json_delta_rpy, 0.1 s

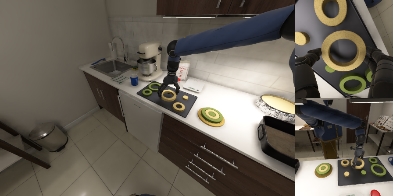R 800 -83 60, 0 -1 -100, -34 94 -1, 125, tips 0 -76 177, 15 71 178, -15 72 179. Camera 142 7 556, 76 10 -64, 13 -99 0

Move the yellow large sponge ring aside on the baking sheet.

{"arm": {"position": {"x": 0.1, "y": 0.0, "z": -4.6}, "grip": 0.72}}
